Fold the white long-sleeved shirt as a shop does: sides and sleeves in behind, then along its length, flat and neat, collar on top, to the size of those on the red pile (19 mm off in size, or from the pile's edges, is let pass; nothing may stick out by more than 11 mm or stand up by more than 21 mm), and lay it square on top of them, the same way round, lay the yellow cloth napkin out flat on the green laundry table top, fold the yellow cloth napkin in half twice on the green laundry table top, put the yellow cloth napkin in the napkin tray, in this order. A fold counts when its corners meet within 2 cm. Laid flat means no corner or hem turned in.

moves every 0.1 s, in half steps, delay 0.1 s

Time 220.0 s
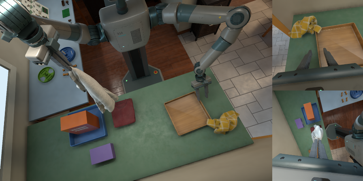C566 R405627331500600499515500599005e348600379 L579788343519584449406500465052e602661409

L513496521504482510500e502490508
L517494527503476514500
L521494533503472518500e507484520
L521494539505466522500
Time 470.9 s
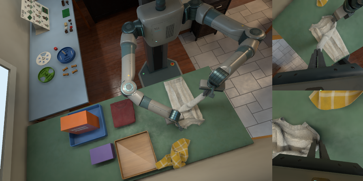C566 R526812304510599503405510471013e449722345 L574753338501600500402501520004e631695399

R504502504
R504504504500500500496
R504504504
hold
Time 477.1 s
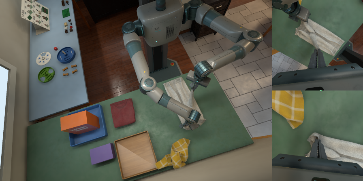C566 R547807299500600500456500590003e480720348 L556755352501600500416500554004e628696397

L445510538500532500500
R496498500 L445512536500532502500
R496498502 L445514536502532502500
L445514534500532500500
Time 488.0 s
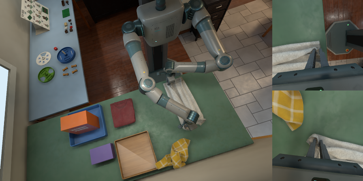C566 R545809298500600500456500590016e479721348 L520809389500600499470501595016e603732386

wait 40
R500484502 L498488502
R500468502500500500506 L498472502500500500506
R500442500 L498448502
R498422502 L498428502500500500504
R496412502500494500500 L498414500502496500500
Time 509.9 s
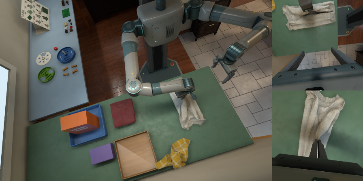C566 R542794347500600500408500460004e458718345 L600749371501600500469500595120e659699429

R462510491
R460516488498500498500
R462520489502500490500
R464520491505500480500e424522505
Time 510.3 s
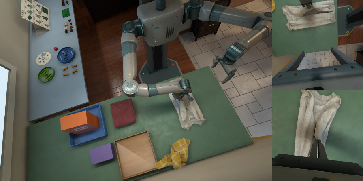C566 R537796346500600500408500460004e452719345 L600749371501600500469500595120e659699429

R468522493509500472500 Le498496498
R470522495509500466500
R474522497511500464500
R478522499509500466500
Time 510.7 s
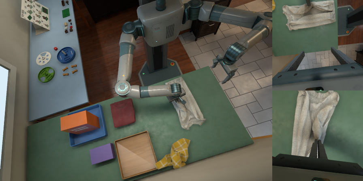C566 R531800344514599504409515460004e437723346 L600749371501600500469500595120e659698430

R486516499507500472500
R492510500505500482500
R496504500504500490500
R498502502
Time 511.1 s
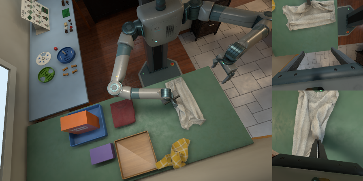C566 R528803343531595509413532461004e424730350 L600749371501600500469500595120e659698430

hold
hold
hold
R502500502498500504500
R504500504496500508500
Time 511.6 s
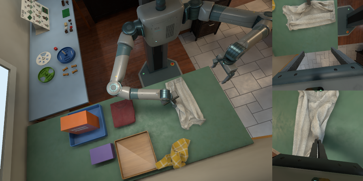C566 R528804343532594510414534462004e423730350 L600749371501600500469500595120e659698430

R510500504493500518500
R514500507493502526500
R518500505491500534500
R518500505489500536500
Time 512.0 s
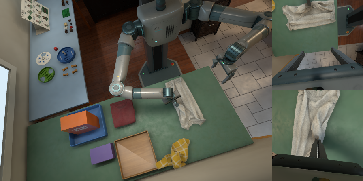C566 R530804344524597508411525461004e430729348 L600749371501600500469500595120e659698430

R518500507489500534500
R520500507489500528500
R522502507493500520500
R524504507
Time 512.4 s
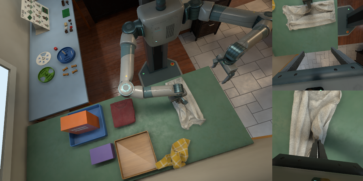C566 R533804345505600502408505460004e446725345 L600749371501600500469500595120e659698430

R522510509
R520516511
R516514509
R512510506
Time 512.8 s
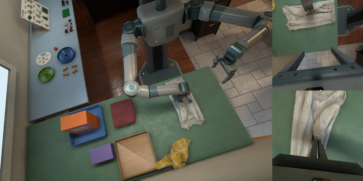C566 R537806346500600500408500460004e454725345 L600749371501600500469500595120e659698430

R506504502
R502502502
hold
hold
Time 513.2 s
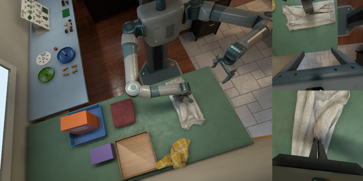C566 R539808346500600500408500460004e455726346 L600749371501600500469500595120e659698430

hold
R494496502
R490496504
R488494502
R486494501
R484494501
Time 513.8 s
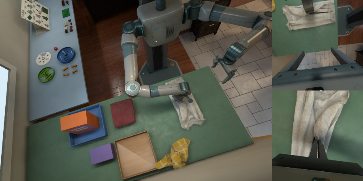C566 R538807347500600500408500460004e454726345 L600749371501600500469500595120e659698430

R486496501
hold
R494498500
hold
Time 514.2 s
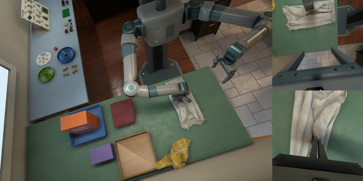C566 R536807347500600500408500460004e452726345 L600749371501600500469500595120e659698430

hold
R498498502
hold
R498498502500500500515
R498500502500500500505
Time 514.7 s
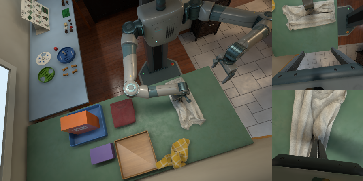C566 R536807346500600500408500460005e452726345 L600749371501600500469500595120e659698430

hold
hold
R500498502500500500509
hold
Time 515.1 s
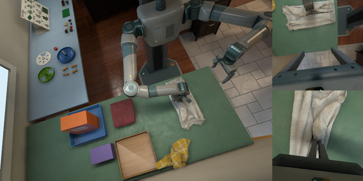C566 R536807346500600500408500460008e452726345 L600749371501600500469500595120e659698430

R498498504
hold
R496498502498500500509
hold
